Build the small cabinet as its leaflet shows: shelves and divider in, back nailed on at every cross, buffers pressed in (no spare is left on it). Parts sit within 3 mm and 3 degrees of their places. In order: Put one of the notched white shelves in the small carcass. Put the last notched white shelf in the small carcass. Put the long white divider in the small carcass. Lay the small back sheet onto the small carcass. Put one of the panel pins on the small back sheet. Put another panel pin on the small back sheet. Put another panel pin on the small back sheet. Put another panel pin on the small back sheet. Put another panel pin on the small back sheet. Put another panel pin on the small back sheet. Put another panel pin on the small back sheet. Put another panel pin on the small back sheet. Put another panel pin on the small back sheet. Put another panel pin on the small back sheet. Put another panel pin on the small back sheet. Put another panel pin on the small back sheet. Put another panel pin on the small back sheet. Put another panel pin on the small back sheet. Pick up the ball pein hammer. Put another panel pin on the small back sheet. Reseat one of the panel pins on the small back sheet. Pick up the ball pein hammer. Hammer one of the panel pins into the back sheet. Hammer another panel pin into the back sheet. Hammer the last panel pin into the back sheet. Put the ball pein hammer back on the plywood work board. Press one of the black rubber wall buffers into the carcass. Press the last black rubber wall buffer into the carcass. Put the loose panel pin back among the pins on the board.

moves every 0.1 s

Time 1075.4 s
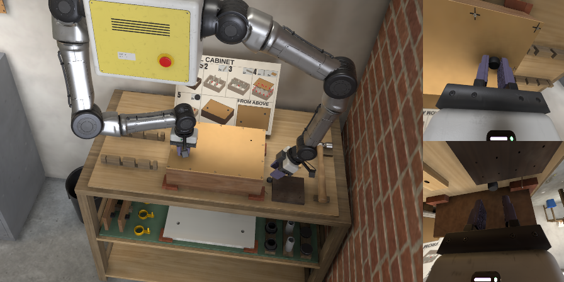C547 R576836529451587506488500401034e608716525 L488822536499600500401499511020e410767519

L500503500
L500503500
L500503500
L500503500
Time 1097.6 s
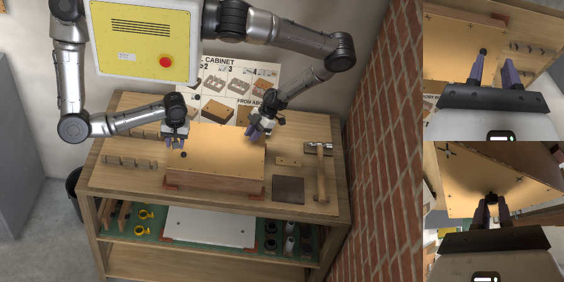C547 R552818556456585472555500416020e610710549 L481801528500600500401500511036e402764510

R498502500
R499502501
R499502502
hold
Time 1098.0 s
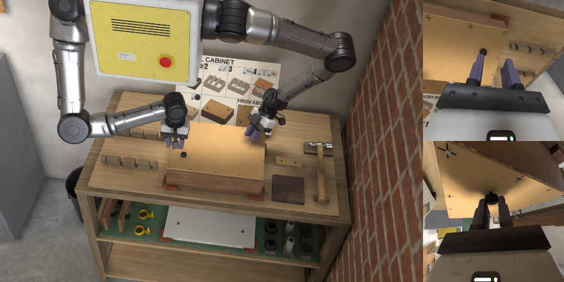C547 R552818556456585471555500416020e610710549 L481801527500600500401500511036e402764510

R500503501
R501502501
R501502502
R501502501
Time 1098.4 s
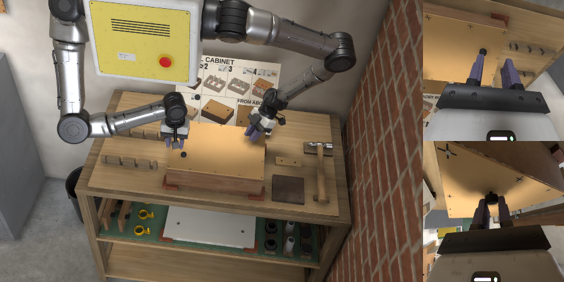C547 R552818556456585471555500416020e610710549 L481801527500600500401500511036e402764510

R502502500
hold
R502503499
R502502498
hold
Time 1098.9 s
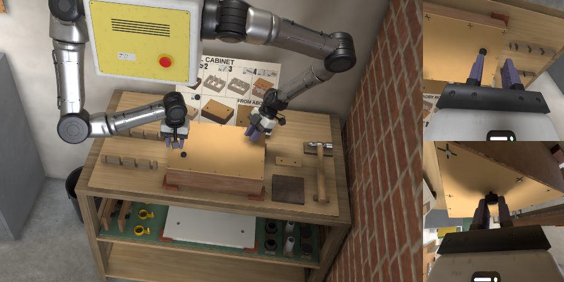C547 R552818556456585472555501416020e610709549 L481801528500600500401500511036e402764510

R501502497
R500502497
R500503496
R499502496
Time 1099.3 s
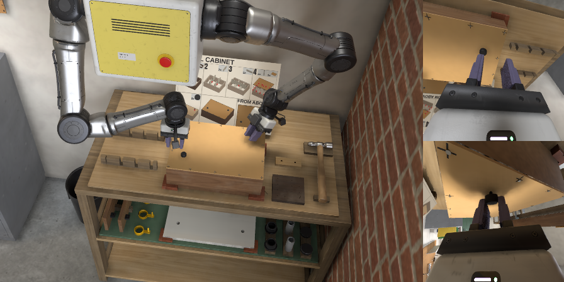C547 R552818556456586472555501416020e610709549 L481801528500600500401500511036e402764510

R498502497
R497503497
hold
R496502498
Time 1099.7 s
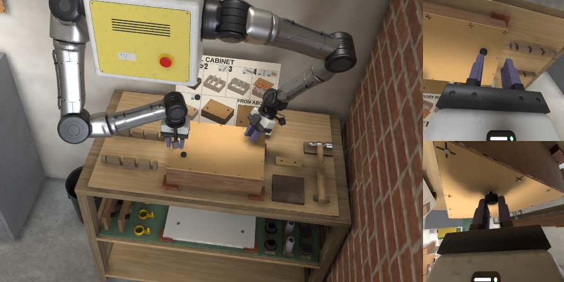C547 R552818556457586472554500416020e610710549 L481801528500600500401500511036e402764510

R496502499
R496502500
R496503501
R497502502
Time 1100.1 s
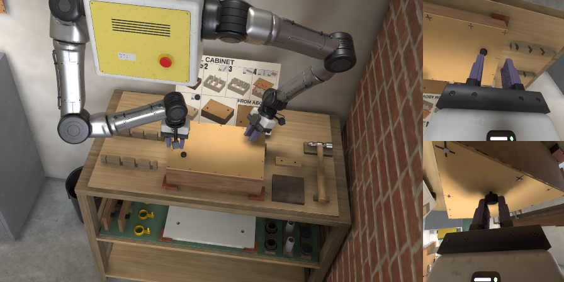C547 R552818556457586472554500416020e610710549 L481801528500600500401500511036e402764510

R497502503
R498502504
R499503505
R500502505
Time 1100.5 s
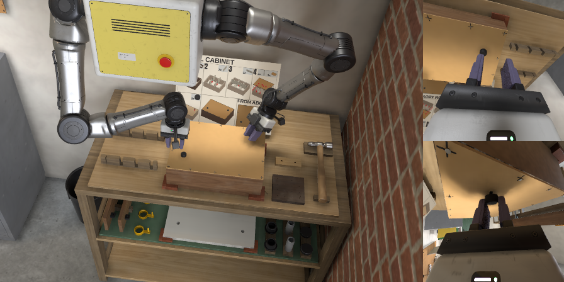C547 R552818556456585471555499416020e610710549 L481801527500600499401500511036e402764510

R502502505
R500502503
R499502502
hold
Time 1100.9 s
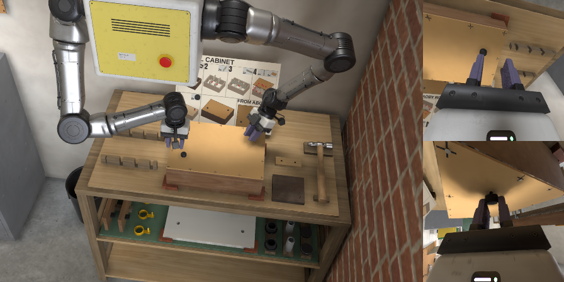C547 R552818556456585471555499416020e610710549 L481801527500600500401500511036e402764510

hold
R500502501
hold
R500503501500500500500
hold
R500504501
R500504500500500500500
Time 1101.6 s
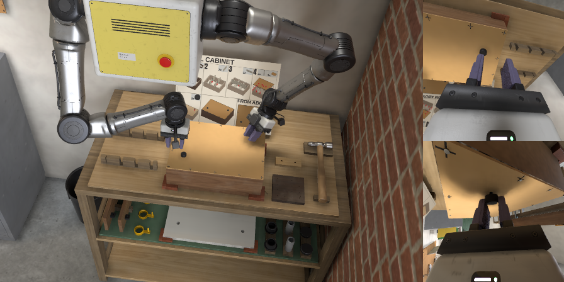C547 R552819556456585471555499416020e609710549 L481801527500600500401500511036e402764510

R500504500
R500505500
hold
R500502500
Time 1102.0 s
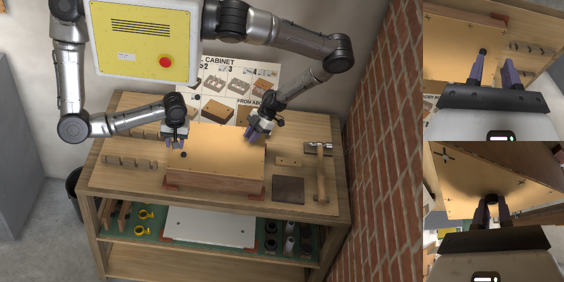C547 R551820556456585471555499416020e609711550 L481801528500600500401500511036e402764510

R500503500
R500504500499500500500
R501505500
hold
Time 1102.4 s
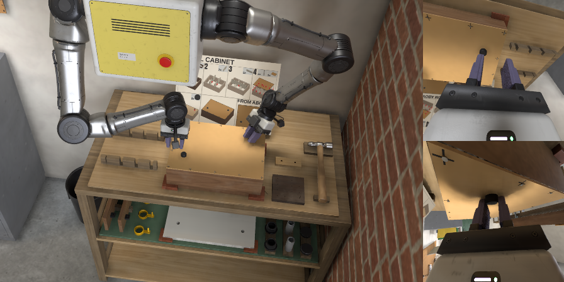C547 R551820556456585470555499416020e609712550 L481801527500600500401500511036e402764510

R501506500
R500506500
R500505499
R499504499501500500500
hold
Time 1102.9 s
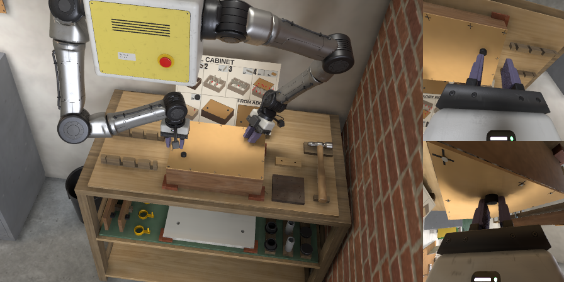C547 R551820556456585471555500416020e609712550 L481801528500600500401500511036e402764510

R499500500500500500500
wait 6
R500499500
hold
hold
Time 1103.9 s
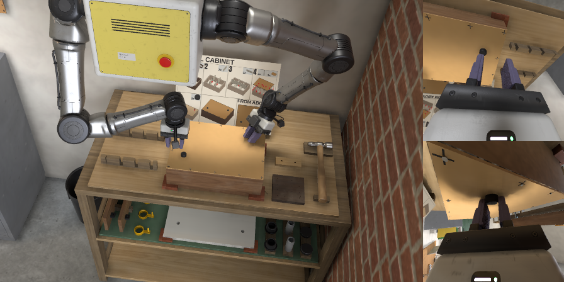C547 R551820556456585471555500416020e609712550 L481801528500600500401500511036e402764510

hold
hold
R500500500
R499500500500500500515
R499500500500500500512
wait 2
R500500500
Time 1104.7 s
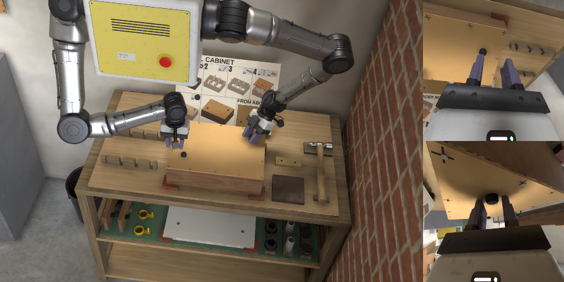C547 R551820556456585471555500416032e609712550 L481801528500600500401500511036e402764510

hold
hold
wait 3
R500494500
R501487499
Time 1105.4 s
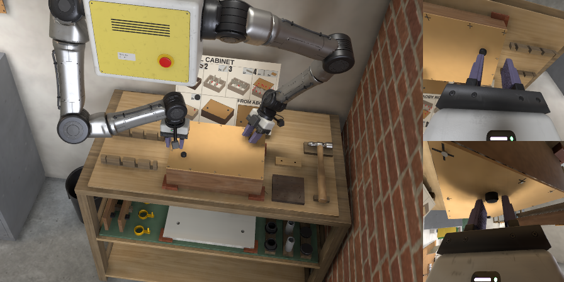C547 R551819556456585471555500416032e609711550 L481801528500600500401500511036e402764510

R506482493500501500500
R511482487500503501500
R515486481499505501500
R516491478499507501503
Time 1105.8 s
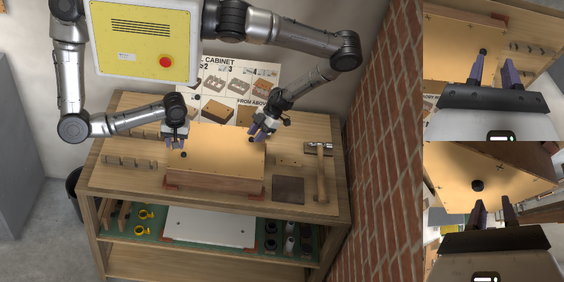C547 R555813551454584472551500414032e612704543 L481801528500600500401500511036e402764510

R517496477500508501500
R517499477500509501495
R518500477499509501500
R518500477499510501492
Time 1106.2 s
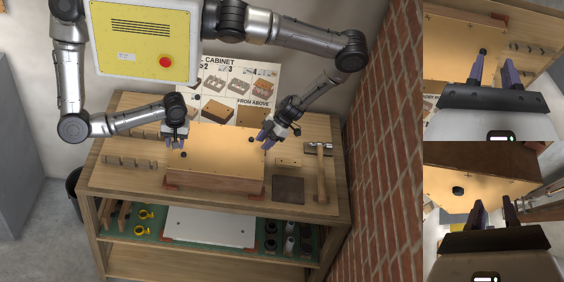C547 R563812541449583478539500408031e614699536 L481801528500600500401500511036e402764510

R518499477500510501500
R518500476500510501495
R518501476499509501500
R516503478499509501497
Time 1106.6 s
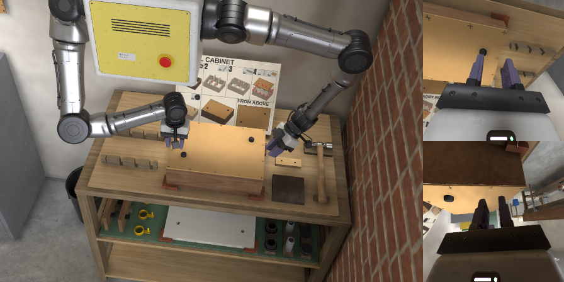C547 R570812531445582485526499403018e615696531 L481801528500600499401500511036e402764510

R512508480500510500500
R508513482500511499497
R505517483500511498500
R505517483500510498497
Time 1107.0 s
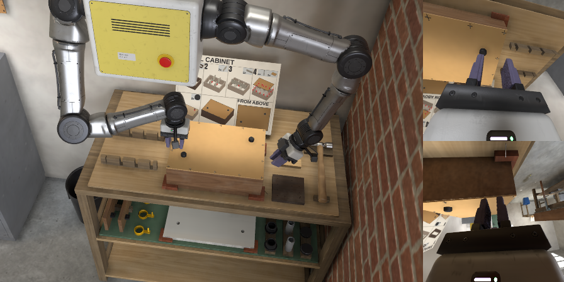C547 R573817524445583493511499401012e614698528 L481801528500600500401500511036e402764510

R506517483501510499500
R506517483501510499497
R505517483500510498500
R504518484500510498500
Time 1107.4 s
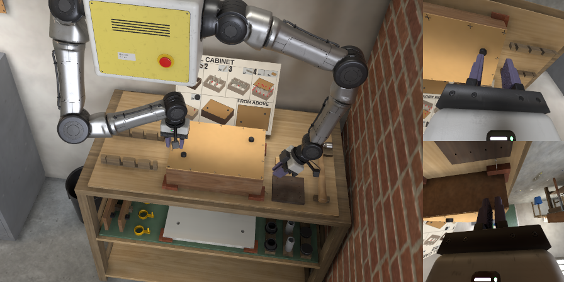C547 R575824516446584501497499400009e612705524 L481801528500600499401500511036e402764510

R501522488500508497500
R497526491500506497500
R493529495500504496500
R493528496500503497500
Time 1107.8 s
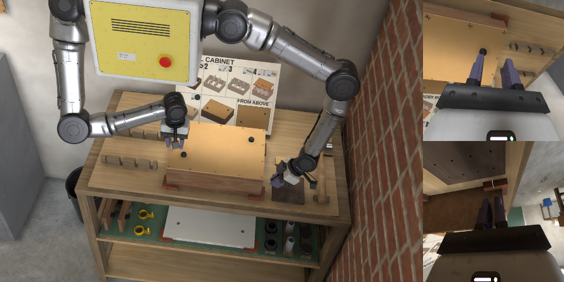C547 R574835513450586505489500401009e608714520 L481801528500600500401500511036e402764510

R493523497
R494516499500500499500
R496508501
hold
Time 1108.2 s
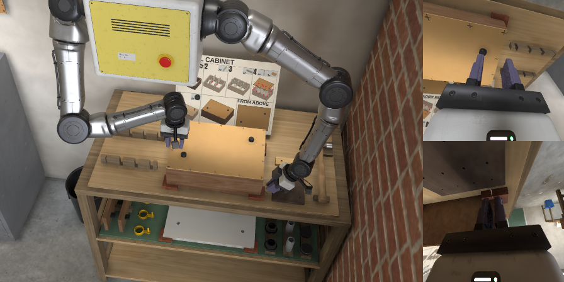C547 R571841513451587506488500401009e604720519 L481801528500600500401500511036e402764510

hold
hold
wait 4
R500502500
R499504501
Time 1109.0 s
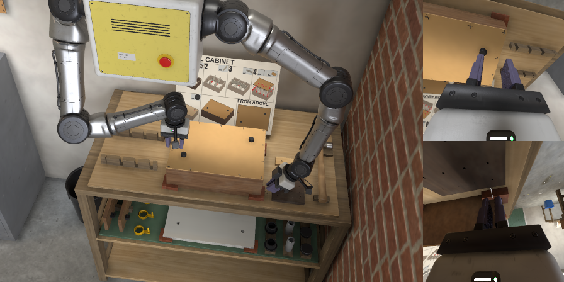C547 R572841513451587506489500401009e604721519 L481801528500600500401500511036e402764510

R498505502
R498505502
R499506501
R499506501
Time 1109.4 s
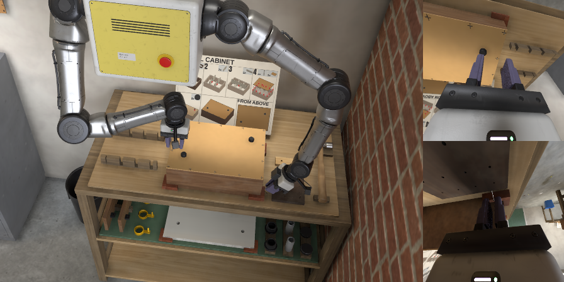C547 R571843513451587506489500401009e603723519 L481801528500600500401500511036e402764510

R498506501
R498505501
R497505501
R497504501
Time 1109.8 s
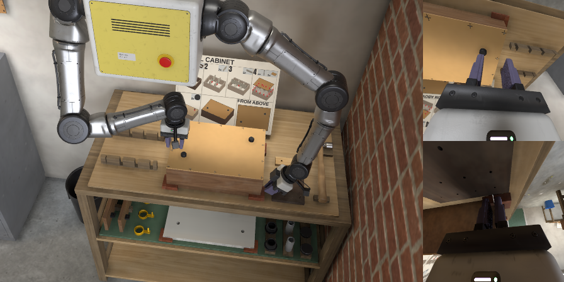C547 R570845514451587506489500401009e602725519 L481801528500600500401500511036e402764510

R497504500
R498503500
R499502500
R500501500
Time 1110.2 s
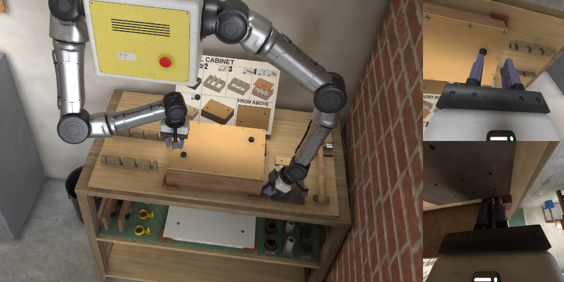C547 R569847514451587506489500401009e601726519 L481801528500600500401500511036e402764510

R500501500
R499501500
R499501500
R499501500
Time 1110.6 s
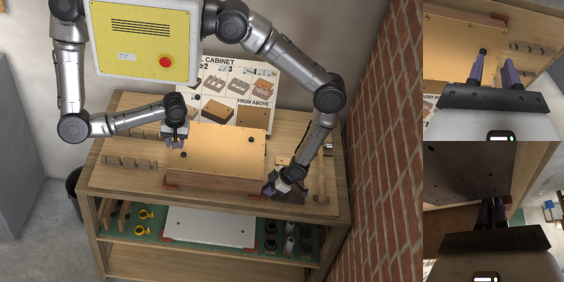C547 R569847514451587506489500401009e601726519 L481801528500600500401500511036e402764510

hold
R499501500
hold
R499501500
hold
R499501500
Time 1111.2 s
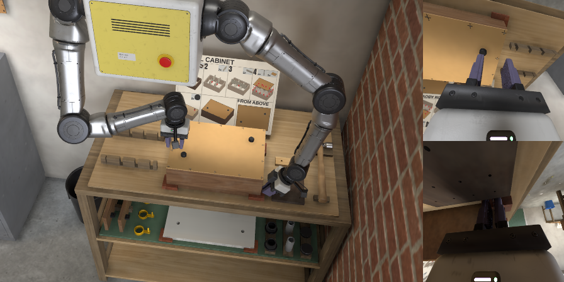C547 R569848514451587506489500401009e601727519 L481801528500600500401500511036e402764510

hold
R500501500
R500501500
hold
R500500500
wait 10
R500500500500500500491
hold
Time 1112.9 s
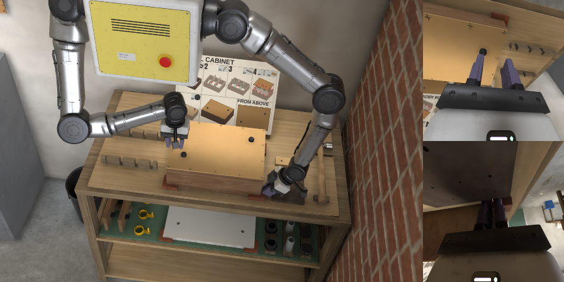C547 R568848514451587506489500401009e601727519 L481801528500600500401500511036e402764510

hold
hold
hold
hold
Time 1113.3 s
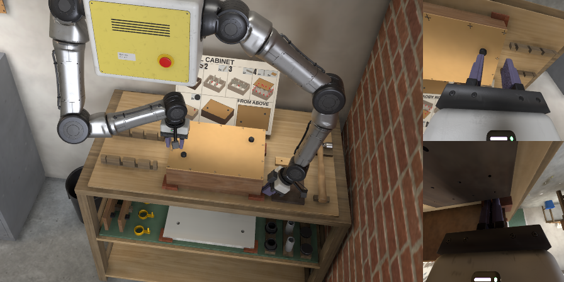C547 R568848514451587506489500401002e601727519 L481801528500600500401500511036e402764510

hold
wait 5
R500500500500500500508
R500499500
R500497500
